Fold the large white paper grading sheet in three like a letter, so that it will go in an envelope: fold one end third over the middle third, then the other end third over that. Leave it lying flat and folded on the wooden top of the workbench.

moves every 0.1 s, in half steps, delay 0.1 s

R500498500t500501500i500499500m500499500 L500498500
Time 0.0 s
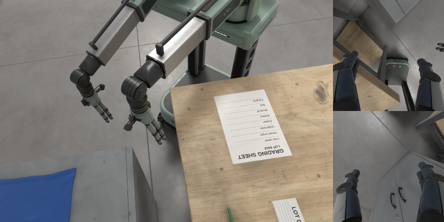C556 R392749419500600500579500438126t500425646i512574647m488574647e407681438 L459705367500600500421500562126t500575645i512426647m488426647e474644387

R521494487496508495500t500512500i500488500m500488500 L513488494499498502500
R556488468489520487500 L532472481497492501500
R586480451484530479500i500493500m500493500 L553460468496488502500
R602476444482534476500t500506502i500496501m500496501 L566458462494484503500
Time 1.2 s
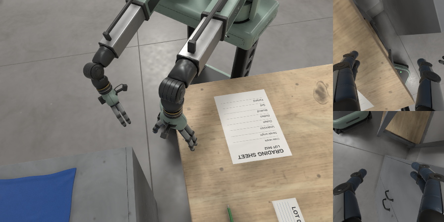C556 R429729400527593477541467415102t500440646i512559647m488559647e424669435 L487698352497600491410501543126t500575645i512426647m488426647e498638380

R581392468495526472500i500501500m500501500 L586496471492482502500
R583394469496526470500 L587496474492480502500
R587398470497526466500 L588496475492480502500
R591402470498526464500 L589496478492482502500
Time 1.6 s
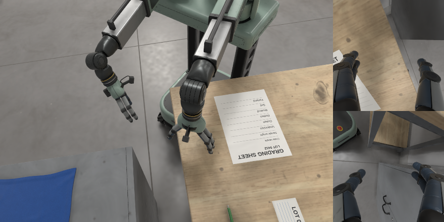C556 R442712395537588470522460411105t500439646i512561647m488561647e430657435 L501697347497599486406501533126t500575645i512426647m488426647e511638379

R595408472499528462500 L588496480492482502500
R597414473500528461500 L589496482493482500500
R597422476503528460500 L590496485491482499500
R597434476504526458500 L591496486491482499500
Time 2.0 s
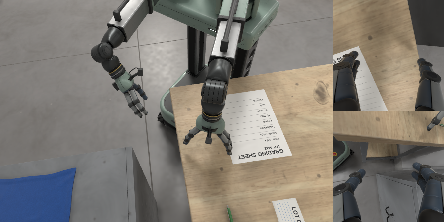C556 R458697390549579463499458409105t500439646i512561647m488561647e437648435 L516697344497598482403501523126t500575645i512426647m488426647e523638379

R595446479505524456500 L589496489491482499500
R594456481507524456500 L590494492493480500500
R591466486507522456500 L589494494493480500500
R590476488510522455500 L591494495493480500500
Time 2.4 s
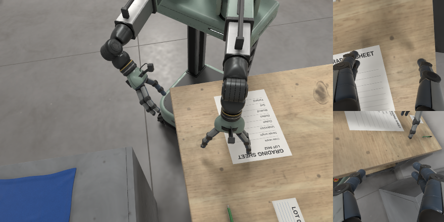C556 R474688386561567458477464410105t500439646i512561647m488561647e445646435 L531696342499597477401502513126t500575645i512426647m488426647e534638380

R587496490510520455500 L592494498491482499500
R583522493513520454500 L591494499491482499500
R577556494512516459500 L590494504491482499500
R569586496511514460500 L589494506491480499500
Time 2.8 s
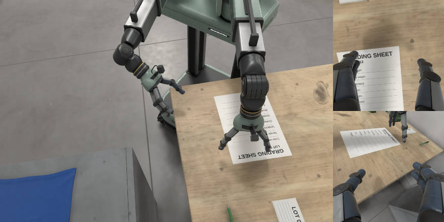C556 R489688384571553454459478412105t500439646i512561647m488561647e452651436 L546696341501596473400502502126t500575645i512426647m488426647e545638383

R552584498508510470500 L571494504493484500500
R530558501 L545496503
R511526502502504492500
hold
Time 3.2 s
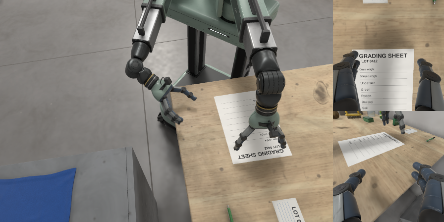C556 R497699384576544452451490413105t500439646i512561647m488561647e457667437 L556695342503595470400501494126t500575645i512426647m488426647e554638386

hold
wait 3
R499496502
L496496502
R499496502
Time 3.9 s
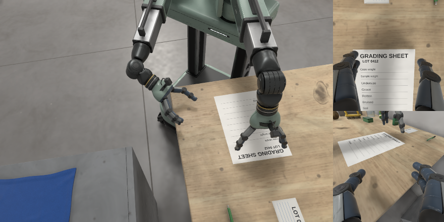C556 R497700384576544452451490414105t500439646i512561647m488561647e458668437 L557695342503595469400502494126t500575645i512426647m488426647e555638386

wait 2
L500498500
Lt500502499i500498499m500498499
Lt500510494i500490495m500490495
Lt500519488i500480489m500480489
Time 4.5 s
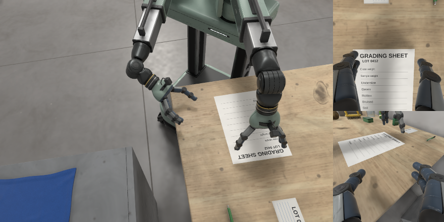C556 R497700384576544452451490413105t500439646i512561647m488561647e458668437 L557695342503595469400502494126t500576645i512425646m488425646e555638386

Lt500523483i500475484m500475484
Lt500518485i500480486m500480486
Lt500511490
hold
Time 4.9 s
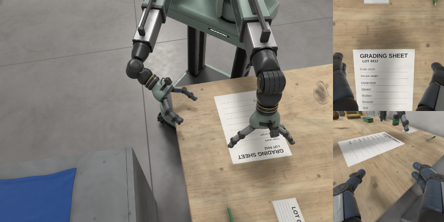C556 R497700384576544452451490413105t500439646i512561647m488561647e458668437 L557695342503595470400502494126t500599628i512401631m488401631e555638386

hold
Lt500499501i500501500m500501500
L503504502t500488510i500513508m500513508
L506512501
L509518501t500487510i500513508m500513508
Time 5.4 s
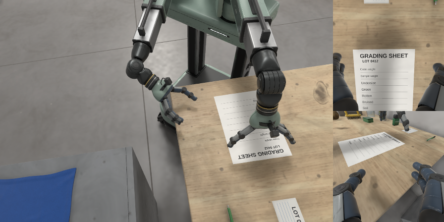C556 R497700384576544452451490413105t500439646i512561647m488561647e458668437 L557695342503595469400502494126t500597631i512404633m488404633e555638386

L509520501498500499500t500497502i500501500m500501500
L511520502t500487507i500510505m500510505
L511520502t500497502i500503502m500503502
L509520501501502498500t500487506i500512506m500512506
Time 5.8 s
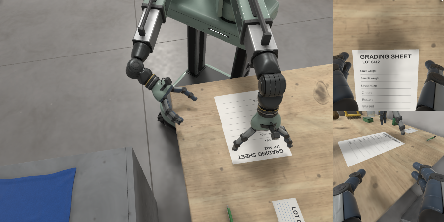C556 R497700384576544452451490413105t500439646i512561647m488561647e458668437 L559699342504595469400502494126t500585638i512414638m488414638e556641386

L506522501t500504499i500499500m500499500
L504522500t500495503i500504502m500504502
L502522501t500506497i500496498m500496498
L502522501t500504498i500497499m500497499
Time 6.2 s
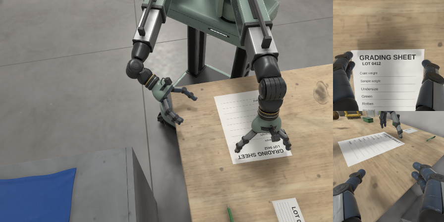C556 R497700384576544452451490413105t500439646i512561647m488561647e458668437 L560703342504595470400502495126t500582641i512418641m488418641e557644386

L500522500
hold
hold
hold
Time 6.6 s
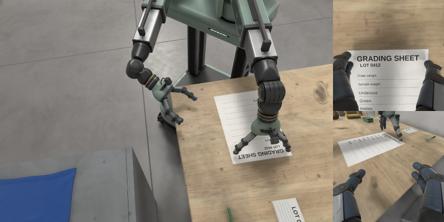C556 R497700384576544452451490413105t500439646i512561647m488561647e458668437 L560706342504595470400503495126t500587638i512414640m488414640e557647386

hold
L499500502
L499504502
L499508502
L500510500
L500512500
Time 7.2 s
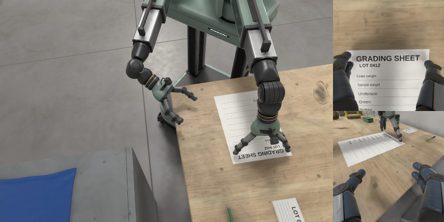C556 R497700384576544452451490413105t500439646i512561647m488561647e458668437 L560707342504595470400503495126t500587638i512414640m488414640e557648386

L500512500
L499512502
L499512502
L499512502
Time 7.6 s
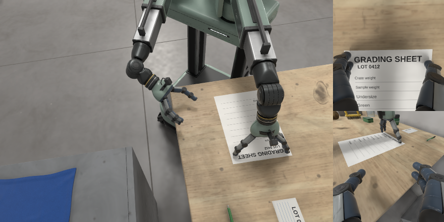C556 R497700384576544452451490413105t500439646i512561647m488561647e458668437 L560709342504595469400503495126t500587638i512414640m488414640e557650386

L499514502
L500514500
L500496500
Lt500499500
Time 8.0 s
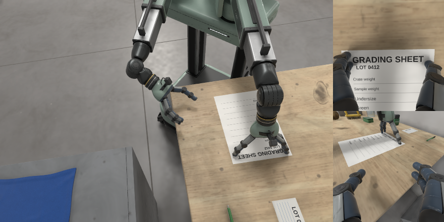C556 R497700384576544452451490413105t500439646i512561647m488561647e458668437 L560711342504595469400502494126t500588638i512414640m488414639e557651386

hold
L497498501
hold
hold
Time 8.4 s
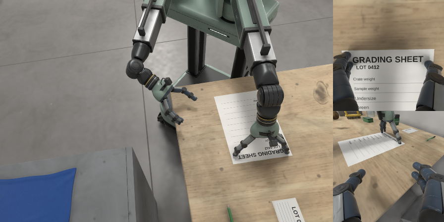C556 R497700384576544452451490413105t500439646i512561647m488561647e458668437 L560711342504595470400502495126t500587638i512414640m488414639e557651386

L500502500
L497506501499502502500
L485506503500514500500
L468506503498530499500
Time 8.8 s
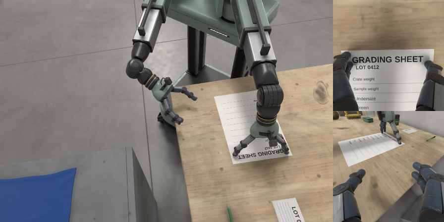C556 R497700384576544452451490413105t500439646i512561647m488561647e458668437 L560711342503595469400502495126t500587638i512414640m488414639e557651386

L456506504500542500500
L450506506500548500500
L448506509500550500500
L449506512500550500500
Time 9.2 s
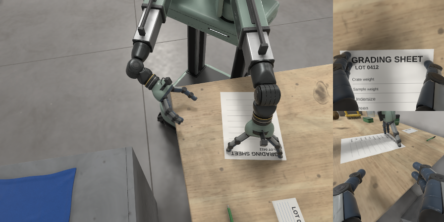C556 R497700384576544452451490413105t500439646i512561647m488561647e458668437 L554711343497595469401502516126t500586638i512414640m488413639e556651386

L449506517501550498500
L451506520501550498500t500501501m500502501
L452506523499550497500
L453506526498550499500m500502501
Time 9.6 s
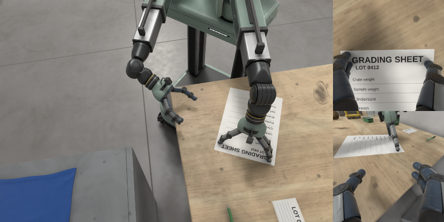C556 R497700384576544452451490413105t500439646i512561647m488561647e458668437 L546711345488595471409502542126t500587638i512414640m488414639e554651387

L453506528498550499500
L456506532499550497500t500499500
L457506535499550497500
L460506537499550497500
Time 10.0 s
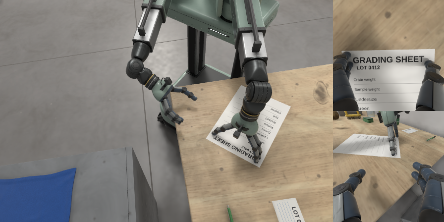C556 R497700384576544452451490413105t500439646i512561647m488561647e458668437 L539711349481595475424502565126t500588638i512414640m488414639e551651390

L463506541499550497500
L466506543499550497500
L467506545498550499500t500498501
L470506547498550499500
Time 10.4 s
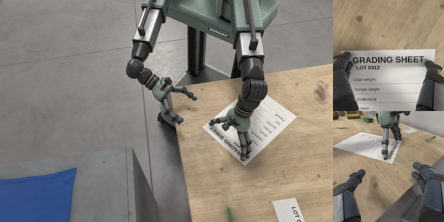C556 R497700384576544452451490413105t500439646i512561647m488561647e458668437 L533711356475595481444502583126t500588638i512414640m488414639e549651392

L474506549498550499500
L478506550499550497500
L480506551499550497500t500498501
L483506553498550499500
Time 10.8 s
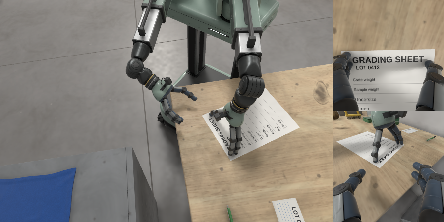C556 R497700384576544452451490413105t500439646i512561647m488561647e458668437 L529711363471595488469502595126t500588638i512414640m488413639e548651395

L485506554498552499500
L489506554498552499500
L492506553498550499500m500503502
L497506554498550499500
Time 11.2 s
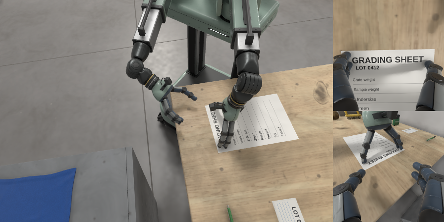C556 R497700384576544452451490413105t500439646i512561647m488561647e458668437 L526711372469595497496502600126t500587638i512414640m488413639e547651398

L498506555497550501500
L502506552497548501500
L503502539497536501500t500498502
L501498522m500504502
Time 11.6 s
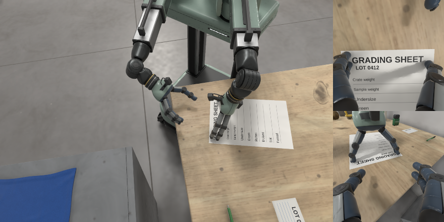C556 R497700384576544452451490413105t500439646i512561647m488561647e458668437 L526711380469595505522502598126t500587638i512414640m488413639e547651402

L501496510
L500498504
hold
hold
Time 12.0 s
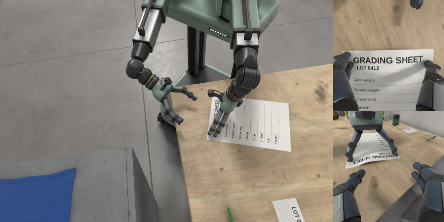C556 R497700384576544452451490413105t500439646i512561647m488561647e458668437 L526710382470595506528502596126t500586639i512414640m488416640e547650403

Lm500499500
Lt500499500m500498499
Lt500491505i500509506m500508505
Lt500491506
Lt500490506
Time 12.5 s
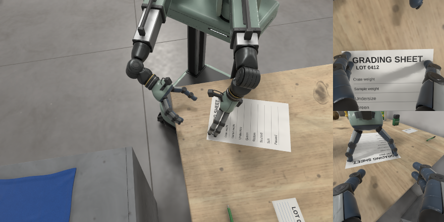C556 R497700384576544452451490413105t500439646i512561647m488561647e458668437 L526710382470595506528502596126t500586639i512415640m488416640e547650403

Lt500484508
Li500502501
Lm500505503
hold
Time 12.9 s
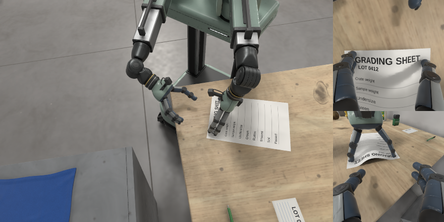C556 R497700384576544452451490413105t500439646i512561647m488561647e458668437 L527710382470595507528502596126t500581643i512423645m488420643e547650403

hold
Lt500489505m500508504
Lm500511505
Lm500514505
Lm500517506
Lm500517505
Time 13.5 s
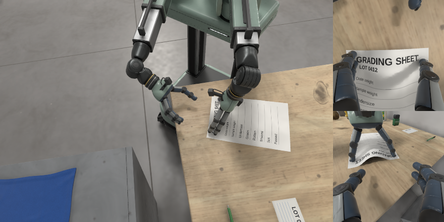C556 R497700384576544452451490414105t500439646i512561647m488561647e458668437 L527709382470595507528502596126t500578645i512423646m488423645e547650403

Lm500516505
Lm500514504
Lm500510504
Lm500507503
R512510486499500497500
R530526471497500494500
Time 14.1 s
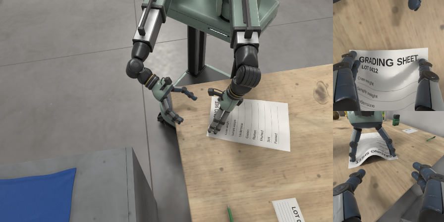C556 R497700384576544452451490414105t500439646i512561647m488561647e458668437 L527709382470595506528503596126t500577645i512423646m488427647e547649403

R548540456494498490500 Lm500494498
R554546451493498489500 Lm500492496
R552538450494498490500 Lm500490495
R548528454495500493500 Lm500496497
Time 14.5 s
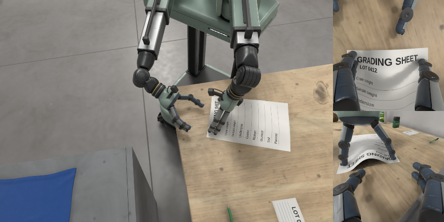C556 R505705378579538451451490413105t500439646i512561647m488561647e461674432 L527709382470595507528502596126t500577645i512423646m488421645e547649403

R541514457 Lm500502501
R536506461 Lm500505502
R534502462499500497500 Lm500505503
R534500462 Lm500507503
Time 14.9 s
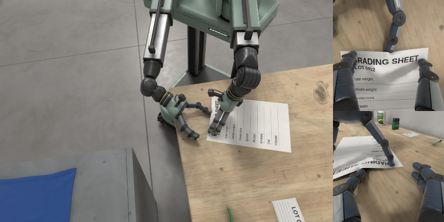C556 R512708371580535451451490413106t500438646i512561647m488561647e467679425 L527709382470595508528501596126t500577645i512423646m488420643e547650402

R524500470 Lm500510505
R516500481 Lm500514506
Lm500515507
Lm500516507
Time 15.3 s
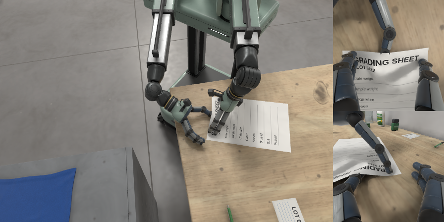C556 R516708367580535451451490413106t500438646i512561647m488561647e470680420 L527709382470595507528502596126t500577645i512423646m488423645e547650403

Lm500516506
Lm500514504
Lm500507502
Lm500502500
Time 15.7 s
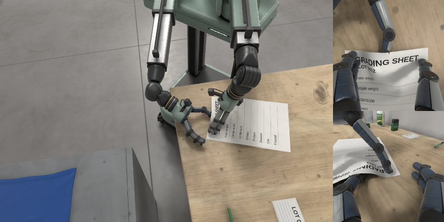C556 R516708366580535451451490413106t500438646i512561647m488561647e471680420 L527709382470595506528503596126t500577645i512423646m488426647e547649403

hold
R498500499
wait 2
L498482499t500504497i500497498m500495497
L501454498t500505496m500494497
